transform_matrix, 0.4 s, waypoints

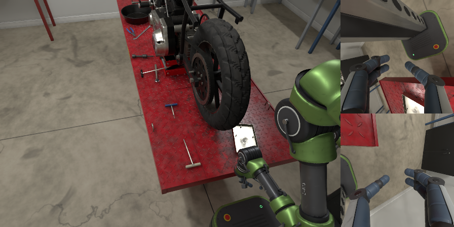R 178 -309 884, 5 -64 -76, 5 -76 64, 33, tips 0 -26 145, 12 24 146, -12 24 147. L 121 149 883, -37 -52 -77, 45 62 -64, 33, tips 0 25 145, 12 -24 147, -12 -25 147. Base. Camera -182 686 1906, 62 -20 -76, -29 -96 2
right matrix: 0.997 0.052 0.051 0.178 0.073 -0.763 -0.642 -0.309 0.005 0.644 -0.765 0.884; gripper: 0.033; thumb: 0.000 -0.026 0.145; index: 0.012 0.024 0.146; middle: -0.012 0.024 0.147
left matrix: -0.810 0.452 -0.374 0.121 0.587 0.622 -0.518 0.149 -0.001 -0.640 -0.769 0.883; gripper: 0.033; thumb: 0.000 0.025 0.145; index: 0.012 -0.024 0.147; middle: -0.012 -0.025 0.147
base: 0.000 0.000 0.000

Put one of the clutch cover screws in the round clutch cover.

right matrix: 0.997 0.053 0.050 0.177 0.073 -0.764 -0.642 -0.309 0.004 0.644 -0.765 0.844
left matrix: -0.810 0.452 -0.374 0.121 0.587 0.623 -0.517 0.149 -0.001 -0.638 -0.770 0.843; index: 0.012 -0.025 0.146; middle: -0.012 -0.025 0.146
